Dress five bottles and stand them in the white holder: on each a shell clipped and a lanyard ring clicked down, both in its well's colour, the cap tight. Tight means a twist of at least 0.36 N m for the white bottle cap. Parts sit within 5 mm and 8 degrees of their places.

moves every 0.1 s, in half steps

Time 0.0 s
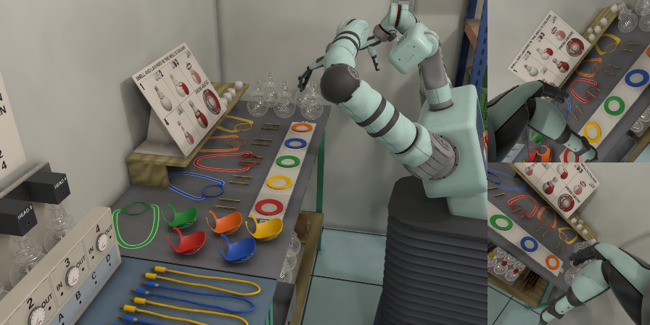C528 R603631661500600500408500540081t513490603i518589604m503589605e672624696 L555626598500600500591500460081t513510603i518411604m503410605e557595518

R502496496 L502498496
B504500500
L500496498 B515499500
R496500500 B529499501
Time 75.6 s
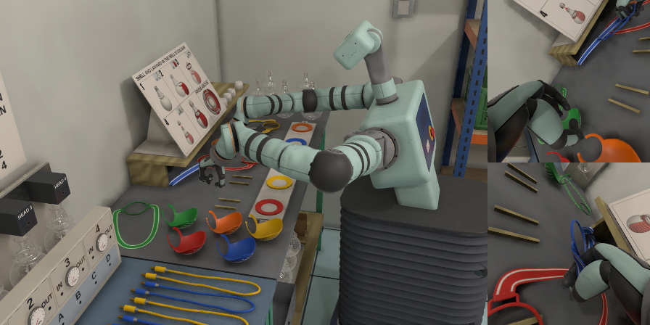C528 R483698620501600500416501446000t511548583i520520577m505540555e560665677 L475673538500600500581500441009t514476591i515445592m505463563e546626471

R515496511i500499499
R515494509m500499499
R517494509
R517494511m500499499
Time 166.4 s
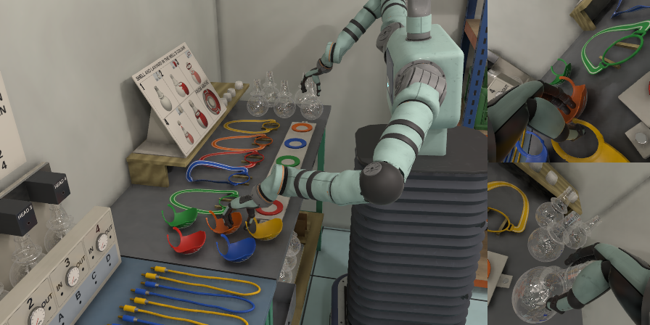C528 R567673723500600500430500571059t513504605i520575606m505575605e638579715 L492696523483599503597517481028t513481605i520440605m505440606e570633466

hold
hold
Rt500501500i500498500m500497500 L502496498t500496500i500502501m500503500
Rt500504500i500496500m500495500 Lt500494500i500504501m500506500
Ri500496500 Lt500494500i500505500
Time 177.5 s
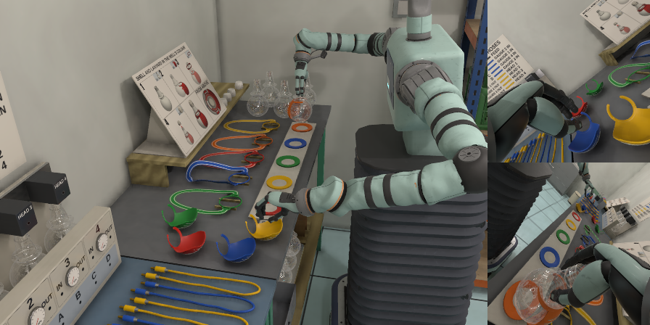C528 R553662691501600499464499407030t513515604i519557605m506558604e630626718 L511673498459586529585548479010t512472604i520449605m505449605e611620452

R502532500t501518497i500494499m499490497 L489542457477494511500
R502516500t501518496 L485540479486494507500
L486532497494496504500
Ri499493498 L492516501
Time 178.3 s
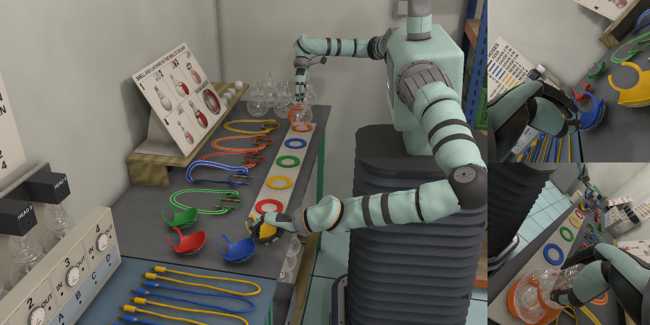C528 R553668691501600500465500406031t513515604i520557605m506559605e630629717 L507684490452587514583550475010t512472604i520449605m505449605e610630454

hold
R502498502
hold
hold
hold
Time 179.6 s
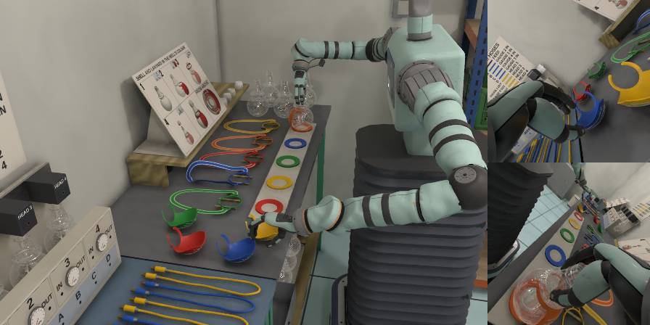C528 R553671691505600494464496407031t513514604i520557605m505559605e629631716 L507684490452587514583550475028t512481604i520441605m505440605e610630454

Rt501526493i498490497m499486494
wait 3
L500496502
hold
hold
Rt501520495i499493498m500489496
R500504502t500507499i500498499m500496499
Rt500499500i500501500m500501500
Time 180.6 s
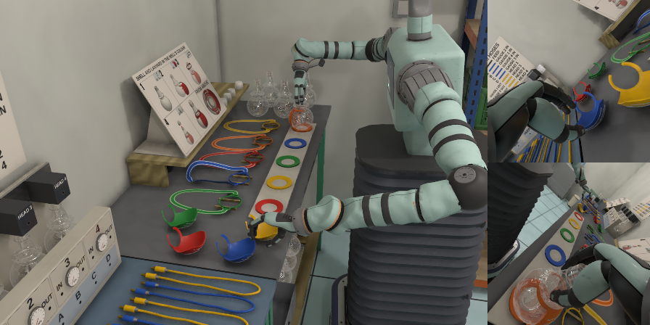C528 R553671691505600494465496407032t513514604i520557605m505559605e628631717 L507684490452587514583550475028t512481604i520441605m505440605e610630454

Rt500499500i500501500
Rt500499500i500502500m500502500
R502494502t500499500i500502500m500502500
R504466500t500496500i500508500m500506500
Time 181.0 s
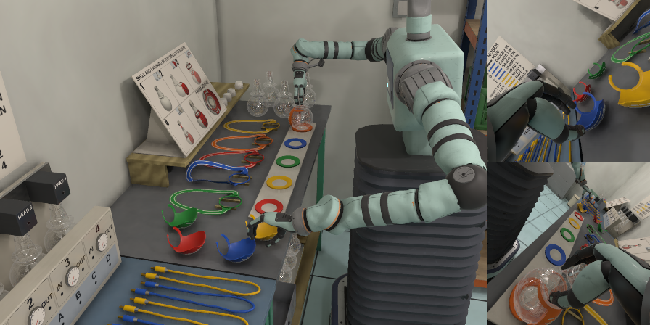C528 R553670692505600494464496407037t513511604i520560605m505561605e629631717 L507684491452587514583550475028t512481604i520441605m505440605e610630454

R502434500t500491500i500513500m500512500
R499416510500506500500t500492500i500513500m500512500
R492414528502514500500t500495500 L502498500
R480448563504522502500
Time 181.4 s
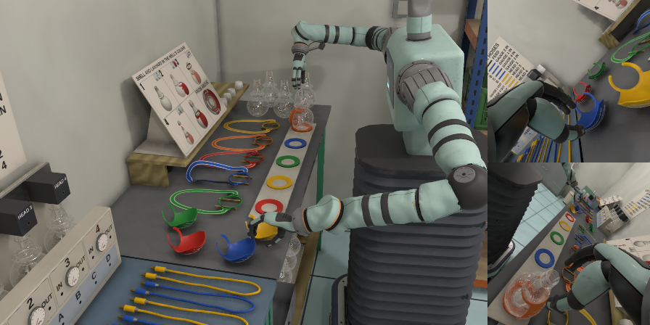C528 R551653697504600496458498409057t513504604i520573605m505574605e629620719 L507684491452587514583550475028t512481604i520441605m505440605e610630454

R468486594504528502500m501502500
R464490602504530502500t500501500
R466480596504528502500
R471480584506524502500
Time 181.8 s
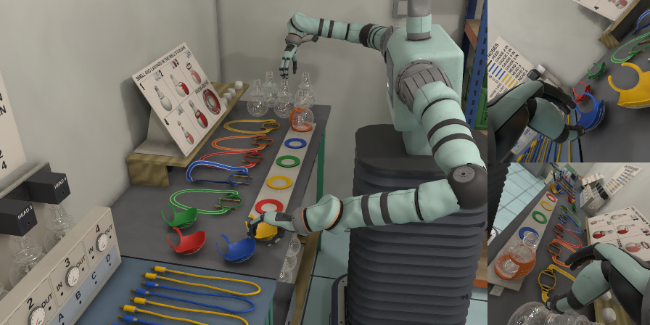C528 R543650718502600497439498420058t513504604i520574605m506575605e624617720 L507684491452587514583550475028t512481604i520441605m505440605e610630454

R475490575506520502500
R480510557506520502500
R488530539506520502500
R495538520
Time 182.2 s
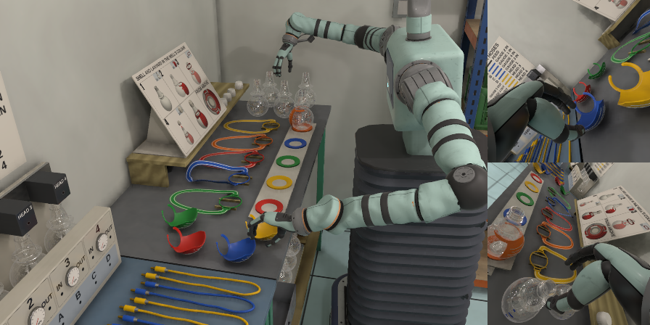C528 R539654730500600499429500430058t513504604i520574605m506575605e619619719 L507684491452587514583550475028t512481604i520441605m505440605e610630454

R500536506502504500500
R502522500
hold
hold
hold
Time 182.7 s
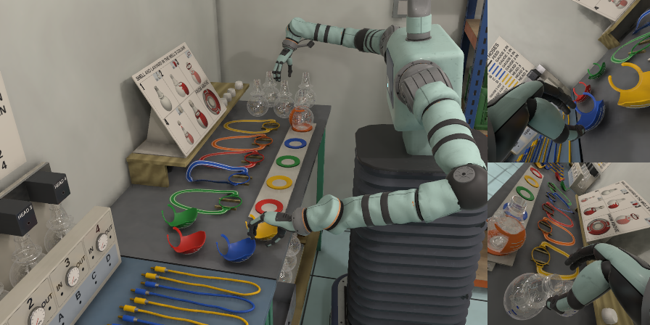C528 R539658730500600500428500430058t513504604i520574605m506575605e619621719 L507684491452587514583550475028t512481604i520441605m505440605e610630454

hold
hold
L502498498
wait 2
R502518498 L494514502500502500500
R500540498 L484532503500504500500
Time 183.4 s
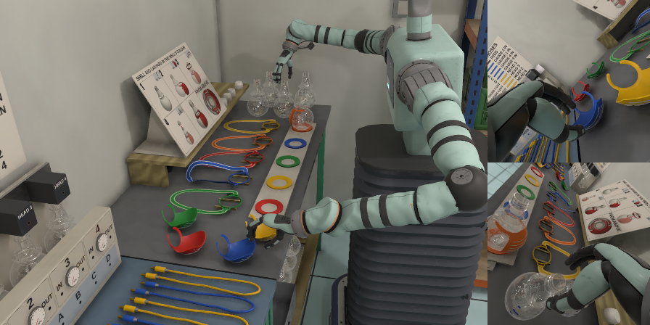C528 R539660730500600500428500430058t513504604i520574605m506575605e619622718 L506685491452587514583550474028t512481604i520441605m505440605e609631455

R500544500 L480534505500504500500
R500538500 L482530505500504500500
R502532498 L488524503500504500500
R504526498 L490520501
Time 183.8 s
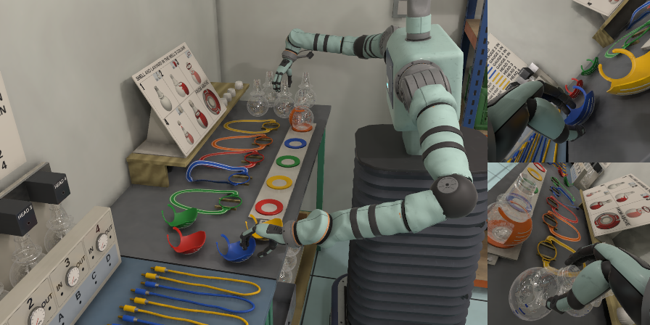C528 R539670730500600500428500430058t513504604i520574605m506575605e619627717 L501694492453587516582550472028t512481604i520441605m505440605e605637457

R504520498 L494516502
R502512500 L496510502
R500504500
L500498500
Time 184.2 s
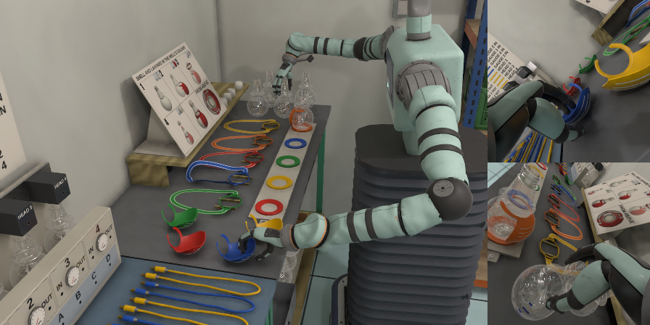C528 R539673730500600500428500430058t513504604i520574605m506575605e618629716 L500696492453587516582550472028t512481604i520441605m505440605e603639458

R502498498
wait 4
R502496498
hold
hold
R502496500t500503500i500496500m500497500 Lt500497500i500502500m500502500
Rt500505500i500494500m500495500 Lt500495500i500504500m500505500
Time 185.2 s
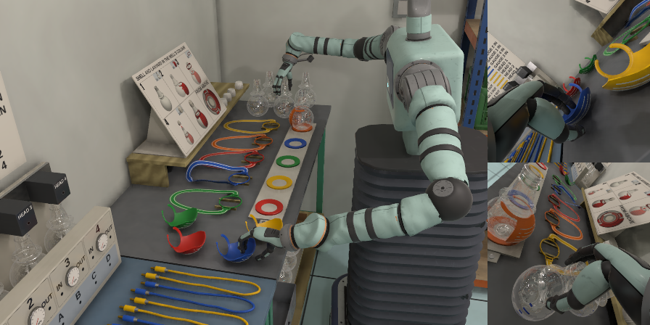C528 R539673730500600500428500430057t513504604i520573605m506575605e618629716 L500696492453587516582550472027t512481604i520441605m505440605e603639458

Rt500505500i500494500
Rt499505500i500494500m500495500 Lt500496500i500504500m500505500
Rt499505500i500495500m500495500 Lt500497500i500504500m500505500
Rt500505500i500495500m500495500 Lt500497500i500504500m500505500
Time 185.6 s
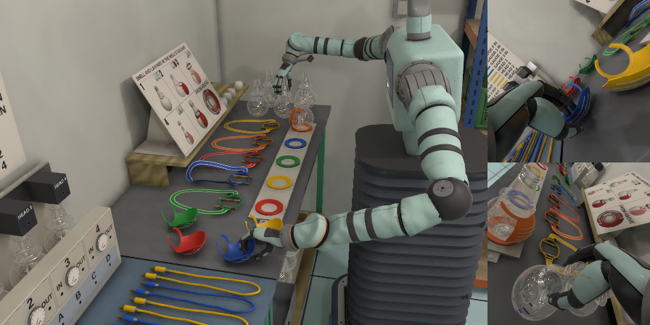C528 R539673730500600500428500430044t513510604i520566605m506568605e618629716 L500696492453587516582550472017t512475604i520446605m505446605e603639458

Rt500504500i500496500m500495500 Lt500497500i500504500m500505500
Rt500504500i500496500m500495500 Lt500497500i500504500m500505500
Rt500504500i500496500m500495500 Lt500496500i500504500m500505500
Rt500499500i500501500m500495500 Lt500496500i500504500m500505500
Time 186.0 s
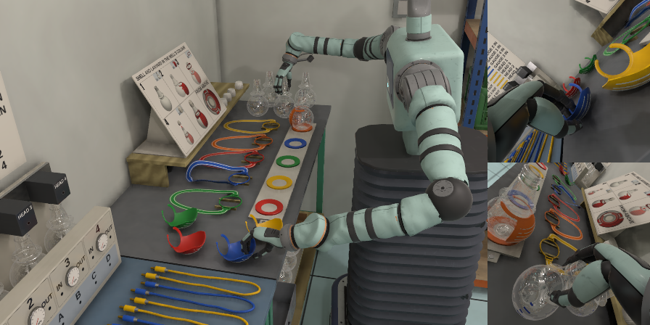C528 R539673730500600500428500430036t513514605i520562605m506562605e618629716 L500696492453587516582550472008t513472604i520450605m505452605e603639458

Rm500495500 Lt500496500i500504500m500505500
Rm500495500 Lt500496500i500505500m500504500
Rt501510499i500496500m500498499 Lt500496500i500505500
Rt501518497i500492499m499496498 Lt500496500i500505500
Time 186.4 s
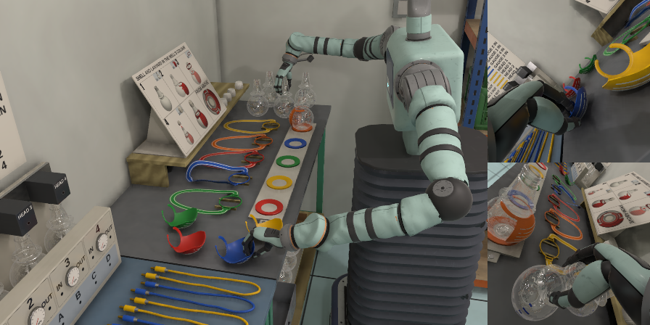C528 R539673730500600500428500430036t513512605i520563605m506559605e618629716 L500696492453587516582550472000t513468605i520455606m505457606e603639458

Rt501515498i500494500m500498499 Lt501492497i499503498m500504497
Rt501514497i499494499m500494498 Lt502483493i498507496m499509495
Rt501515497i499492499m500492498 Lt503476487i497510494m499512492
Rt501517496i499490498m499491497 Lt503477488m499511493
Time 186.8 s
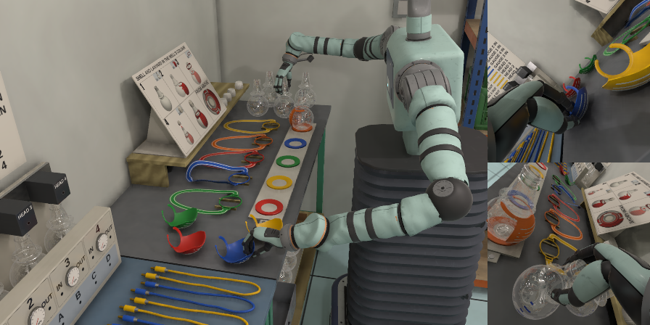C528 R539673730500600500428500430032t513516604i520562605m506560605e618629716 L500696492453587516582550472000t513466604i520456605m504458605e603639458

Li497511495m500512493
Rt501517496 Lt503478489
hold
R502494498 L502494498
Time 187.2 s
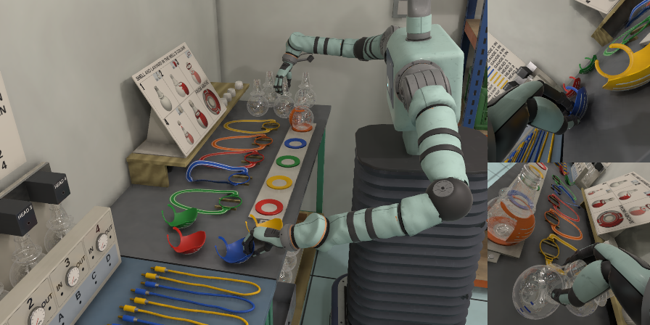C528 R539673730500600500428500430031t513517604i520561605m505559605e618629716 L500696492453587516582550472000t513466604i520456605m505458605e603639458

R502472498 L502464498
R500448498 L502434502502500500500
R499438492498508500500 L510422527512498499500
R493436480492518499500 L519422553522494495500e503454484
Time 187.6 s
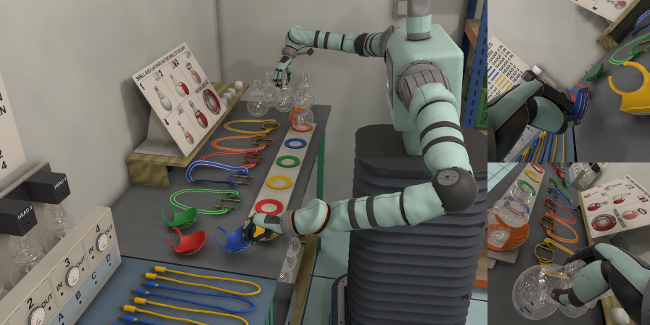C528 R538664729501600500426500432031t512517604i520561605m505559605e620625718 L501684495453586519582550474000t513466603i520456605m505458604e604631455

R481448455484524497500t501518496i498490498 L525432580529496492500e497468490
R470462434476528495500t502521495i498489497m500490497 L528442598533502490500
R463468426470528494500t502523494i498487497m500489496 L525448606535506488500
R459468421466526494500t502524493m500488496 L523450608535508486500
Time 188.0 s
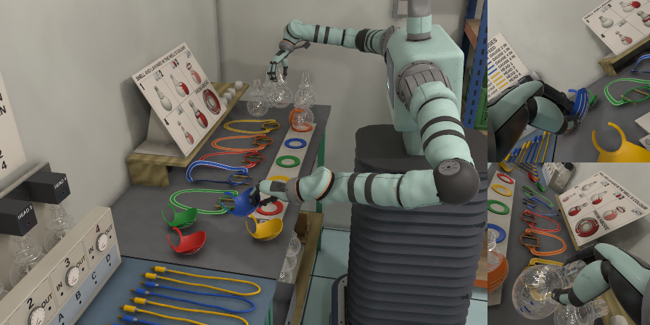C528 R532655715503598483414494449030t512517604i520561605m505559605e619622719 L507671516460583539587548486000t513466603i520456605m505458605e601626454

R459466423462524494500 L523450608537508486500
R459464425460522494500 L523450606537510486500
R458460427458520495500 L523450608537512484500t502478490
R460456429458520495500 L521448608537512484500
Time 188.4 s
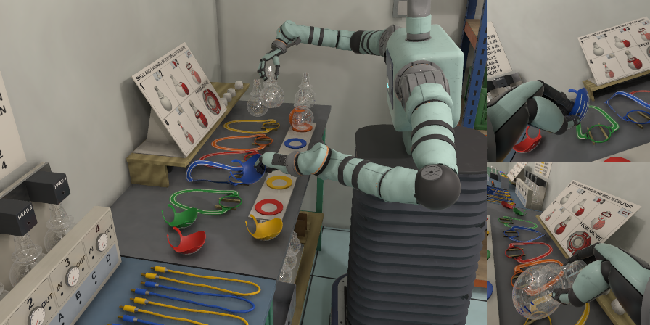C528 R523647698503589455406487468030t512517604i520561605m505559605e614623718 L512660541472573562591541493000t513466603i520456605m505458605e593631456

R460454429458520493500 L521446606539512484500e448536529
R460452431458520493500 L521446606539514484500
R460450431456518493500 L523444606539516482500
R462448434456518493500 L523442606539516482500
